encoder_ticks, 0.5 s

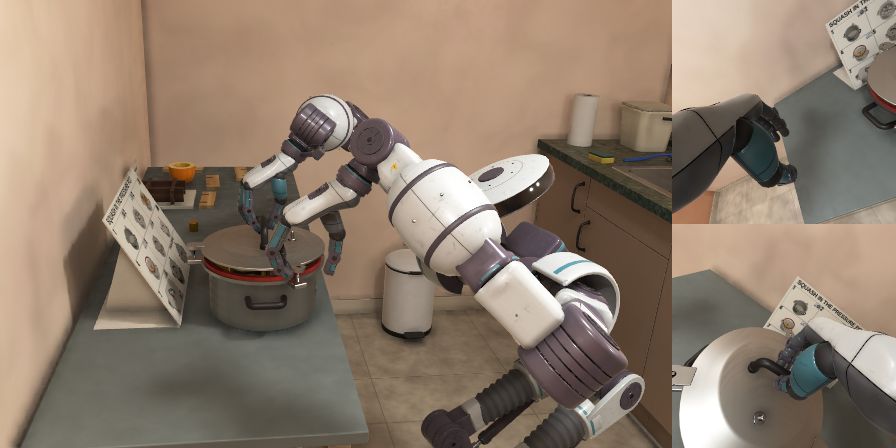R joints 18 121 58 121 95 -86 70, 646 -274 221, 0 0 -100, 96 -26 0, 10, tips 22 43 153, 34 73 154, 10 73 154. L joints 155 44 -68 108 89 -97 49, 702 117 278, 0 0 -100, -97 26 0, 55, tips 21 -20 153, 33 -96 154, 9 -96 154. Torso joints 157. Base. Camera 1144 1121 762, -41 -84 -34, -90 43 4
2258,3425,2711,3426,3129,1074,2841,10,22,43,153,34,73,154,10,73,154,3812,2553,1279,3272,3058,941,2611,55,21,-20,153,33,-96,154,9,-96,154,157,0,0,2048

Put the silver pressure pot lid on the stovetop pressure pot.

2255,3419,2706,3437,3120,1081,2847,0,23,74,140,31,59,149,8,55,145,3812,2554,1280,3273,3059,941,2612,56,21,-20,153,33,-96,154,9,-96,154,158,0,0,2048
